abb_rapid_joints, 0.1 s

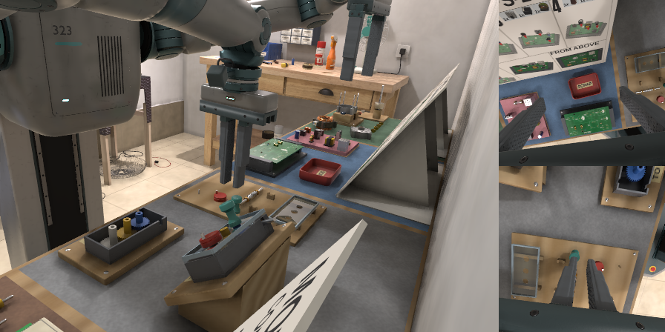R joints 104 11 -100 111 -79 79 4, 474 45 74, -1 -1 -100, -100 -6 1, 17. L joints 111 52 -85 97 -74 110 -131, 575 346 261, 0 0 -100, 0 -100 0, 128. Torso joints 581. Camera 820 -436 342, -50 78 -38, 82 57 8
T_ROB_R: MoveAbsJ [104.0,10.8,-99.7,111.0,-79.1,79.0,4.2], vmax, fine, tool0;
T_ROB_R: g_MoveTo 17.2;
T_ROB_L: MoveAbsJ [110.7,52.2,-84.6,97.4,-74.0,109.5,-131.5], vmax, fine, tool0;
T_ROB_L: g_MoveTo 128.0;
Set_torso [581.0];

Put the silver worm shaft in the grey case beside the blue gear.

T_ROB_R: MoveAbsJ [102.7,7.8,-100.1,107.5,-80.5,78.4,3.9], vmax, fine, tool0;
T_ROB_R: g_MoveTo 16.8;
T_ROB_L: MoveAbsJ [110.7,52.2,-84.6,97.4,-73.9,109.5,-131.4], vmax, fine, tool0;
